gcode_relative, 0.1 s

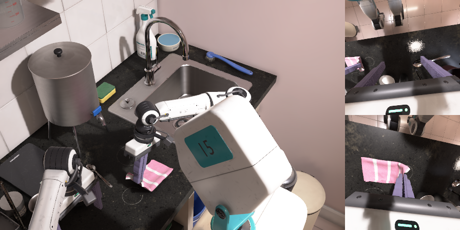R 476 -144 884, 2 27 -96, 4 96 27, 3. L 440 139 1027, 0 0 -100, 0 100 0, 128. Camera -92 471 1971, 41 -60 -69, -83 -55 -1

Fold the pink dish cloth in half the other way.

T1 G91 G1 X0.0 Y-1.2 Z0.8 A0.6 B-0.1 C0.0 S0.2
